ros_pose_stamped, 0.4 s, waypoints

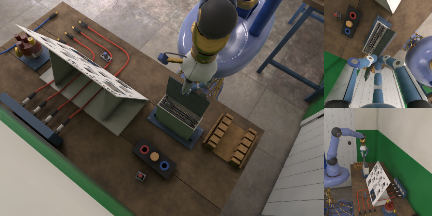R 426 104 1069, 3 0 -100, -100 -1 -3, 0, tips 0 -10 146, 5 4 145, -6 4 145. Base. Camera 758 193 1629, -37 -19 -91, -58 81 7
pose: {position: {x: 0.4257, y: 0.1041, z: 1.0688}, orientation: {x: -0.712, y: 0.703, z: -0.008, w: 0.011}}
gripper: {position: 0.0000}
thumb: {thumb_x: 0.0000, thumb_y: -0.0105, thumb_z: 0.1461}
index: {index_x: 0.0046, index_y: 0.0037, index_z: 0.1453}
middle: {middle_x: -0.0057, middle_y: 0.0036, middle_z: 0.1451}
base: {forward: 0.0000, left: 0.0000, turn_left: 0.000}

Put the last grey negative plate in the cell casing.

pose: {position: {x: 0.4253, y: 0.1038, z: 1.0600}, orientation: {x: -0.713, y: 0.701, z: -0.009, w: 0.012}}
gripper: {position: 0.0178}
thumb: {thumb_x: 0.0000, thumb_y: 0.0098, thumb_z: 0.1337}
index: {index_x: -0.0182, index_y: -0.0105, index_z: 0.1256}
middle: {middle_x: 0.0171, middle_y: -0.0102, middle_z: 0.1262}
base: {forward: 0.0000, left: 0.0002, turn_left: 0.000}
